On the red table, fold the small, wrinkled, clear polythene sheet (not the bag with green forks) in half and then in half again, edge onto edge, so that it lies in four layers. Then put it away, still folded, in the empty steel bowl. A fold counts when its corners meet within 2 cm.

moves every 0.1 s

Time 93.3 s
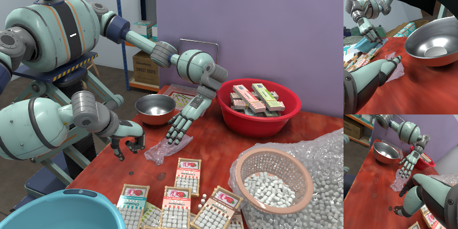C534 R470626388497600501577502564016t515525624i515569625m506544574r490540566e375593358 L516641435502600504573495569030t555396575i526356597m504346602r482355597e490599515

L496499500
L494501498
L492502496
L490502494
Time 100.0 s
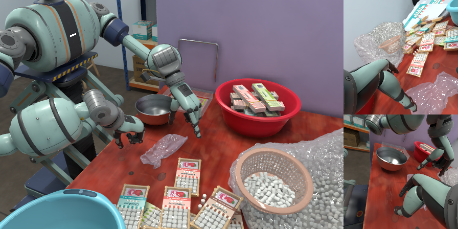C534 R466634410482598512583508556016t515525624i515569625m506544574r490540566e379599360 L510623416500600499432501573065t526505625i515394623m506457579r490460572e484607510

Lt493505498m501500496r500499495
Lt496502499r500499497
hold
hold
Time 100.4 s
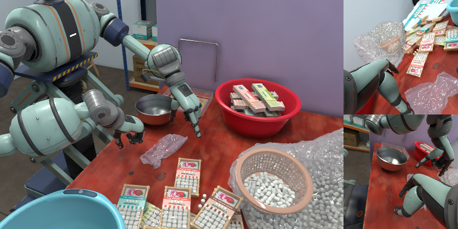C534 R466634410482598512583508556016t515525624i515569625m506544574r490540566e379599360 L510623416500600499432501573072t515512623i515394623m507457575r490460566e484607510

Rt515505500i499511501m500499504r500500501
Rt540525492i500533498m498509530r500499516
Rt549544477i506558484m496551551r497525547
Rt534557461i510557474m498596530r493577546
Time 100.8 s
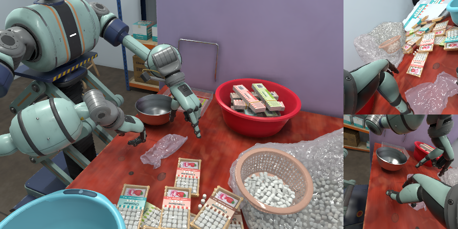C534 R466634410482598512583508556018t555547617i516605623m504556610r490541589e379599360 L510623416500600499432501573072t515512623i515394623m507457575r490460566e484607510

Rt500557456i509534479m500593497r493597515
Rt489536471i506513489r496576481
Rt490516487i503507493
Rt494505498m501508492r500511490
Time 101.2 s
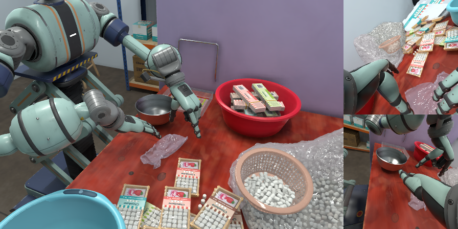C534 R466634410482598512583508556028t559603574i526642599m504649607r483643599e379599360 L510623416500600499432501573072t515512623i515394623m507457575r490460566e484607510

Rt496502500
Rt497501501
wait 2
Rt501500500
hold
Rt499500500
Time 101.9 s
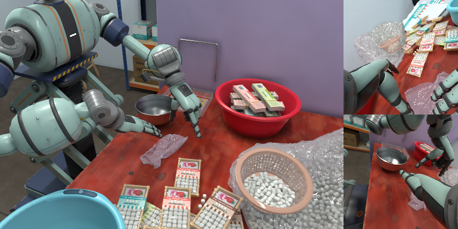C534 R466634410482598512583508556030t557603575i527643597m505653602r483645597e379599360 L510623416500600499432501573072t515512623i515394623m507457575r490460566e484607510

Rt497501500
hold
Rt499501500
Rt501500500
hold
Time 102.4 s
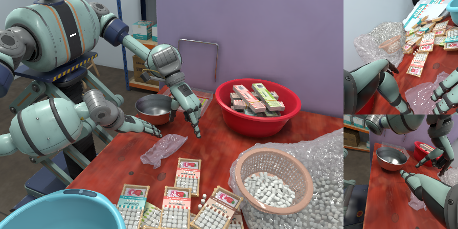C534 R466634410482598512583508556029t555604575i527643597m505653602r483645597e379599360 L510623416500600499432501573072t515512623i515394623m507457575r490460566e484607510

Rt501500500
Rt502499500
Rt499500500
hold
Rt499500500
hold
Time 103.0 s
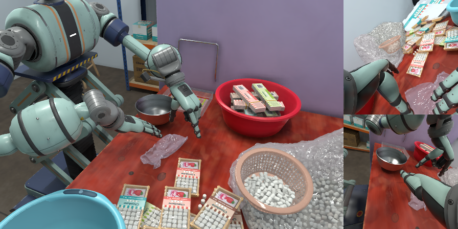C534 R466634410482598512583508556029t555604575i527643597m505653602r483645597e379599360 L510623416500600499432501573072t515512623i515394623m507457575r490460566e484607510

Rt501500500
hold
hold
hold
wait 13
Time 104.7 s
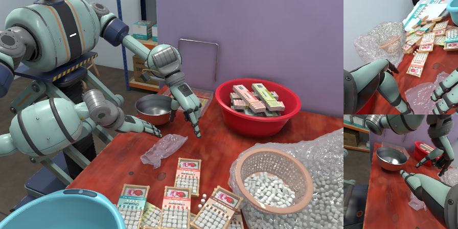C534 R466634410482598512583508556030t556604575i527643597m505653602r483645597e379599360 L510623416500600499432501573072t515512623i515394623m507457575r490460566e484607510

R501504503 L499503500501499501500t500492502i500509502e502494496
R503509504 L499507499503498502500t500488502i500513502e502491495
R504512505 L500508498503497503500t500486501i500513501e501491494
R504512504 L500508498502497503500t500488500i500511500e501492494
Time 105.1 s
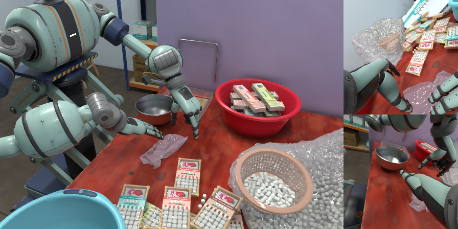C534 R467637411482598512583508556030t556604575i527643597m505653602r483645597e380601361 L510625415498600503430496571054t515501625i515407625m507457575r490460566e484605509

R503511504 L500507499502497503500t500490500i500510500e501492494
R502509503 L499507499503498502500t500491500i500510500e500492493
R501507502 L499507498502498502500t500490500i500510500e500493493
R500506501 L499509499502498502500t500490500i500511500e500494495
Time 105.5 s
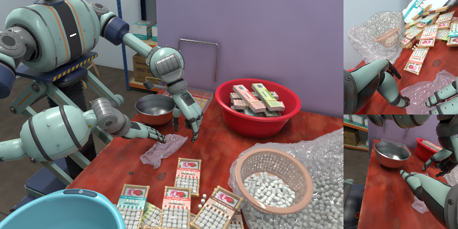C534 R469642412482598512583508556030t556604575i527643597m505653602r483645597e381603362 L511629414494600506427491568035t515488625i515420625m507457575r490460566e485602508

R499505500 L499509500t500491500i500505500e500496497
R499504500 L499509501t500498500i500504500e500497499
R499503501 L499510501t500498500e501498500
L499510501t500498499i500504499m500500499e501498499
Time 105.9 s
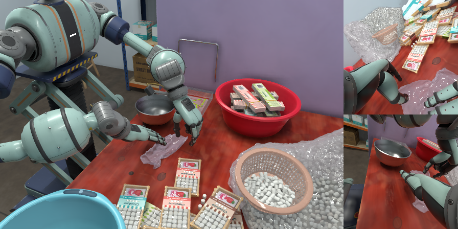C534 R469644412482598512583508556030t556604575i527643597m505653602r483645597e381604362 L511634414493599507427490567025t515481625i515427625m507457575r490460566e486601508

L499506501t501489498i501511498m500500497r500500498
Lt500499500i499500500m499500500r499500500
Li499496501r500500501
Lr500500501
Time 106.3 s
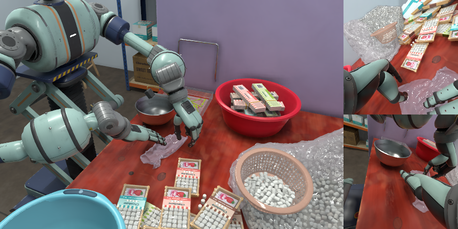C534 R469644412482598512583508556030t556604575i527643597m505653602r483645597e381604362 L511636414493599507427490567017t515476624i515431625m506457573r490460566e486601509

hold
R499500500
R499502500
R498502500
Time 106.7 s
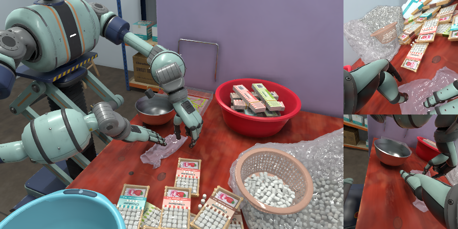C534 R469644412482598512583508556030t556604575i527643597m505653602r483645597e381604362 L511636414493599507427490567022t515479624i515428626m506457574r490460566e486601509

R499502500
R499502500
R499503501m499499500
hold
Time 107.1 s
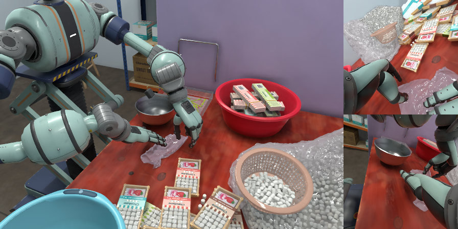C534 R469645412483598513583507556030t556604575i527643597m505655600r483646597e381605363 L511635414493599507427490567022t515479624i515428626m506457574r490460566e486601509

R498501500500500501500
Rm499498502r500499501
Rm499498503
Rr499498502
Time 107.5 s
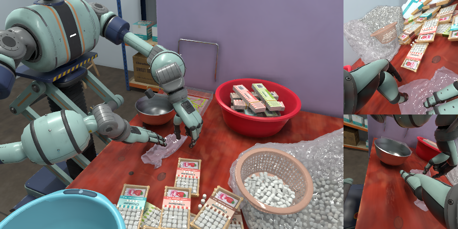C534 R469645412483598513583507556030t556604575i527643597m505655600r483646597e381605363 L511635414493599507427490567022t515479624i515428626m506457574r490460566e486601509

Le492508493
Rm499497503 Le485517489
R499501500m499497503 Le481521486
Rm499497503r500498501 Le480519485
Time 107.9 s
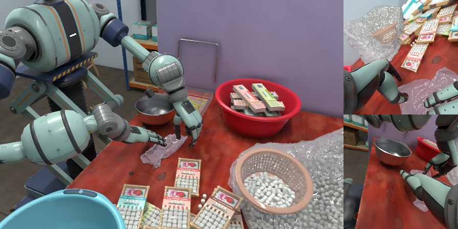C534 R469645412483598513583507556030t556604575i527643597m504654601r482645597e381604363 L511635414492599507427490567022t515479624i515428626m506457574r490460566e482607506

Rm499497504 Le480517485
Le479514484
Le479512484
Rr500499502 Le479509483
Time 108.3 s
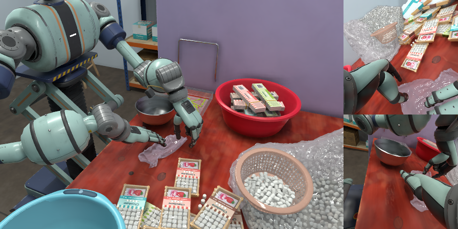C534 R469645412483598513583507556030t556604575i527643597m504654601r482644598e381604363 L511635414492599507427490567022t515479624i515428626m506457574r490460566e473615501

Le480507484
Rr500500501 L499500501
L499500501
hold
Rm499496504r499500500
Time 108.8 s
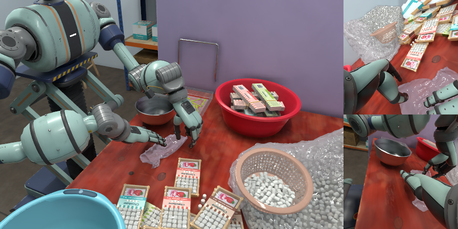C534 R469645412483598513583507556030t556604575i527643597m504654602r483645598e381604363 L511635414493599507427490567022t515479624i515428626m506457574r490460566e467618498

hold
Lt500497500i500503500
L498499501t500494500i500506500
L497500501
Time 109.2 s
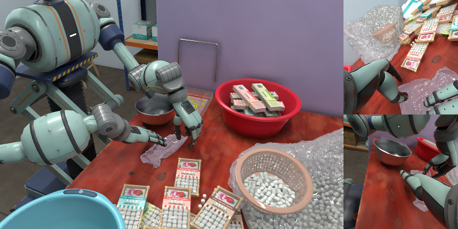C534 R469645412483598513583507556030t556604575i527643597m504654601r482645598e381605363 L511635414493599507427490567018t515476624i515430626m506457574r490460566e467618498

Lt500495500i500506500e505495500
Lt500496500i500506500
Lt500496500i500506500
Rm499496505 Lt500496500i501506500
